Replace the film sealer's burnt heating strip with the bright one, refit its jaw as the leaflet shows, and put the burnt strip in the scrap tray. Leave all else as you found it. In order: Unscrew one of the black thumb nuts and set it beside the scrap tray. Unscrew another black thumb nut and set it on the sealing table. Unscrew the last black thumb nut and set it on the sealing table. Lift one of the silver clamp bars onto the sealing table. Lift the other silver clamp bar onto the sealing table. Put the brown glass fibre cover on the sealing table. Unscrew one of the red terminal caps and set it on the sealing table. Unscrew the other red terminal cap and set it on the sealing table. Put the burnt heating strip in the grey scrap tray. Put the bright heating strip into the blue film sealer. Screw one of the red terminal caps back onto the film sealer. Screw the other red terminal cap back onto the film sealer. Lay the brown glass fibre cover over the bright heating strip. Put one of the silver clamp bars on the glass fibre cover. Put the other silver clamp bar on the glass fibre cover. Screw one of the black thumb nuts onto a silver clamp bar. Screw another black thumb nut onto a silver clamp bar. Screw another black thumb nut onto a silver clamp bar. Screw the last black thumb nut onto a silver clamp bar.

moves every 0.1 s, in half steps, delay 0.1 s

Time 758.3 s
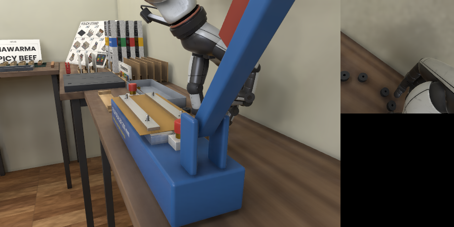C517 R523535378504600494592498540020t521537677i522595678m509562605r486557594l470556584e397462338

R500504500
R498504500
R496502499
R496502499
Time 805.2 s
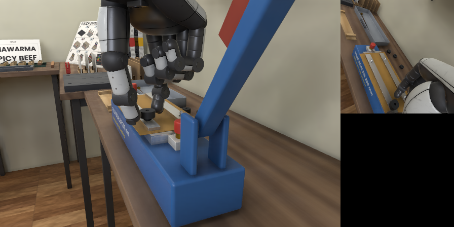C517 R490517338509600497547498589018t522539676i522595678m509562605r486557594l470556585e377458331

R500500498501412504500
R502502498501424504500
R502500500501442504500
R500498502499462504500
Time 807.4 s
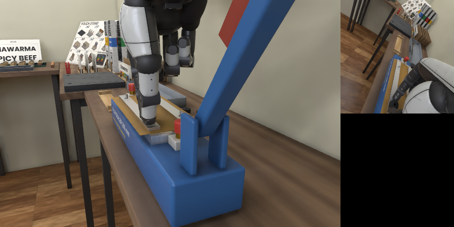C517 R491517337507600503479498598005t521547676i522585678m509561601r486557590l470557581e403464326

R498498500500564500500t501508498r500501496l500501497
R498498500500580498500m500500496r500501496l500500497
R496498499501586496500m500500496r500501496l500501497
R496498499499588496500
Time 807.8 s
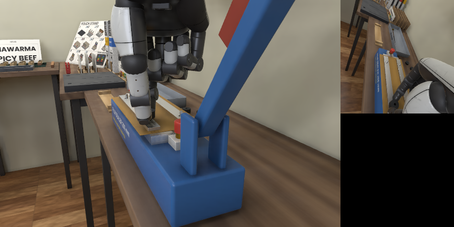C517 R491517338506600500522499598005t521547676i522585678m509562596r486558585l470558577e391460328

R498498500499580496500m500500496r500501496l500501497
R498498500499572496500
R498498500499568496500m500501497r499502498l500501498
R498498500499564496500
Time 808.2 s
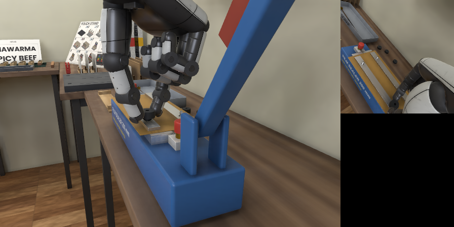C517 R491517339504600496573499568005t521547676i522585678m509562591r486558581l469559573e372458332

R496498499499560496500m500502498r499502499
R496498499496556497500
R498498500496554497500
R498498500498552498500
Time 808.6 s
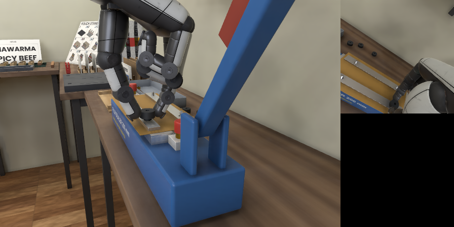C517 R491517340503600494596499528006t521548675i522586678m510564589r485560580l469560572e360458333

R498498502498552500500
R498498502498554500500
R498498502498558500500
R498498502498560500500
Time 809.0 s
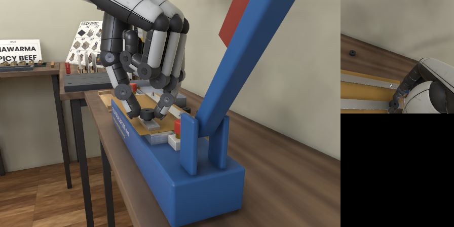C517 R492517341500600493599499489006t521548675i522586678m510564589r485560580l469560572e356459332

R498498502498562502500
R500498500498574502500
R500498500498584502500t501506499i502489497r500501499
R500498502498590502500
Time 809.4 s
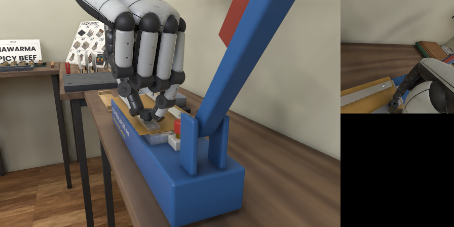C517 R493517341497600494582499443006t521548675i522586678m510564589r485560580l469560572e362458330

R500500502498588502500
R498500502497572504500
R498500502499550504500
R498500502499526504500
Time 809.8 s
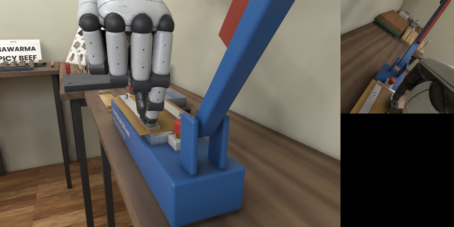C517 R494517341495600496533498406006t521548676i523585678m510564589r486561579l469560572e378458335

hold
hold
Rt500505499i500493498
Rt500501500i500498500
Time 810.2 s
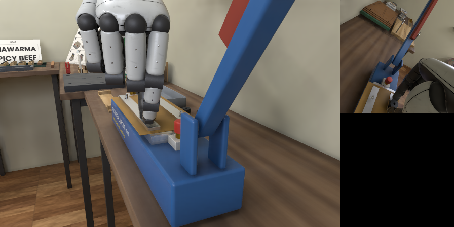C517 R494517341493600496522498403006t522548676i523585678m510564589r486561579l469560572e383458336

Rt500499500i500501500
Rt500499500i500501500
R498500500t500498500i500501500
Rt500497500i500502500
Rt500494500i500506499m500500503r500499502l500499502
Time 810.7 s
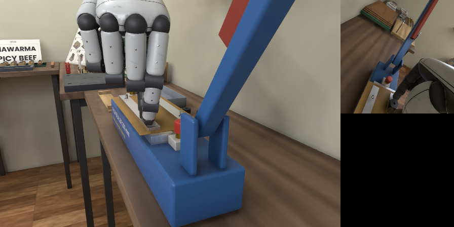C517 R494517341493600496522498403009t522546676i522588678m510564589r486561579l469560572e383458336

Ri499507499m500498507r500498506l500498505
Rt500496500i499504500m500496508r500498505l501496506
Rm499500507r500498509l501499505
Rm499501506l500501504
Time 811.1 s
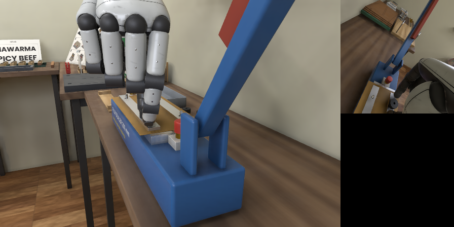C517 R494517341493600496523498403017t521540676i522595678m510561595r486559585l469557577e383458336

Rm499501506r500499507l500501504
R500498500500496500500m500500503r500500503
R500500498500478500500m500500503r500500502
R498500498500458500500m500500503l501499501
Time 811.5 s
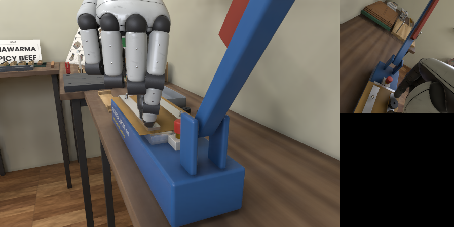C517 R494517341493600496524498403018t521539676i522595678m509562602r486557593l469557582e383458336

R496498497500434500500m500500503
R498498500502416498500l501499501
R498500500502410498500l500499501
R496500499503412496500l500499501
